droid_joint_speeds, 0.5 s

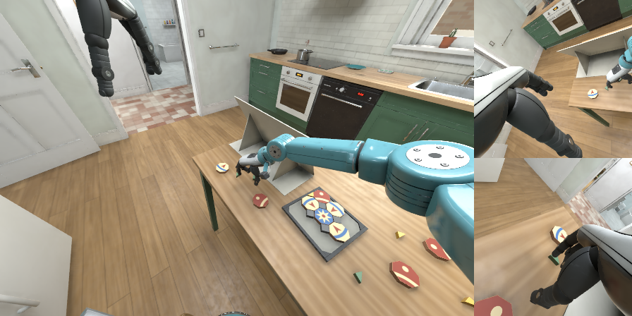R joints 95 6 -113 63 104 -32 -8, 575 53 60, -1 0 -100, 49 87 -1, 45, tips 15 6 124, 15 88 125, 6 43 74. L joints 123 50 -56 114 92 -115 61, 401 236 468, 0 0 -100, -100 0 0, 96, tips 15 12 123, 21 -106 124, 4 -106 125. Torso joints 298. Base. Camera 154 16 541, 73 14 -67, 19 -98 0

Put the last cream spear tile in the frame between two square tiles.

[-0.05, -0.06, 0.04, -0.12, 0.03, -0.03, -0.07, 0.53, 0.000, 0.000, 0.000, 0.000, 0.000, 0.000, 0.000, 0.000, 0.000, 0.00, 0.00, 0.00, 0.00, 0.00, 0.00, 0.00, 0.00, 0.000, 0.000, 0.000, 0.000, 0.000, 0.000, 0.000, 0.000, 0.000, 0.000, 0.000, 0.000, 0.000]
